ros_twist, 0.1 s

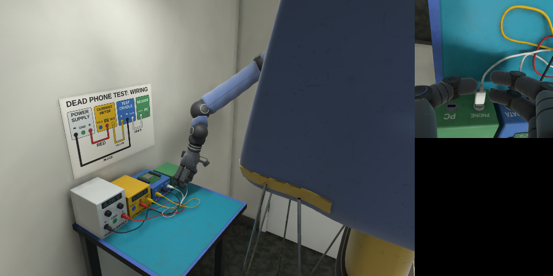R 602 -170 39, 19 19 -96, -16 97 16, 16, tips 0 -20 159, 15 18 160, -15 18 160. Camera -67 614 660, 53 -77 -35, -82 -57 1

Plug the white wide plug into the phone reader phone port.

twist: {linear: {x: 0.002, y: 0.008, z: -0.002}, angular: {x: 0.00, y: 0.00, z: 0.00}}
gripper: {position: 0.016}
thumb: {thumb_x: 0.000, thumb_y: 0.000, thumb_z: 0.000}
index: {index_x: 0.000, index_y: 0.000, index_z: 0.000}
middle: {middle_x: 0.000, middle_y: 0.000, middle_z: 0.000}
